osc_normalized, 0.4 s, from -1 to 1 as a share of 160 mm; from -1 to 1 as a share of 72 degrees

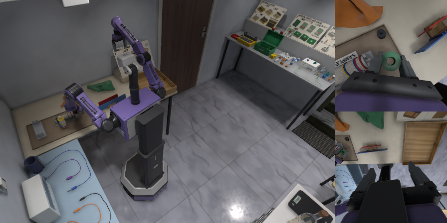R 535 -242 525, 0 0 -100, 0 -100 0, 94. L 549 229 87, 38 -43 -82, -75 -66 0, 46. Base. Camera -757 579 1372, 44 -51 -73, -71 -70 6

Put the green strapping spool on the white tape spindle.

[0.000, 0.000, 0.000, 0.000, 0.000, 0.000, -1.00, -0.015, 0.398, 0.374, 0.000, -0.004, -0.021, 0.23, 0.000, 0.000, 0.000]
